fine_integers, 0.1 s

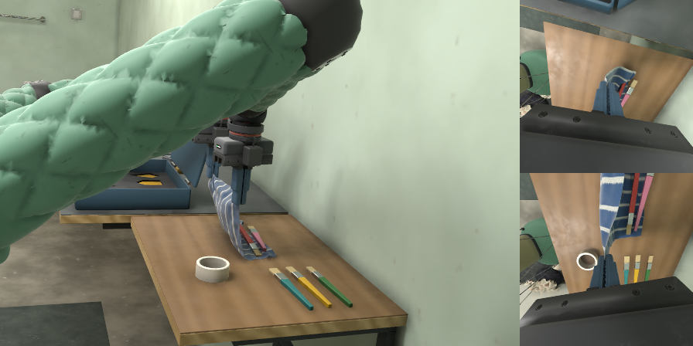R 681 186 138, 0 0 -100, 99 13 0, 2. L 702 398 133, 0 0 -100, 100 -9 0, 2. Camera 215 -846 476, 43 87 -24, 90 -41 11
68062,18563,13808,20728,23570,58,169,70244,39789,13287,-23191,-21176,-49,217

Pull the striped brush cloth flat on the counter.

66528,18589,12682,20515,23758,40,327,68591,39786,12084,-23187,-21172,-9,352
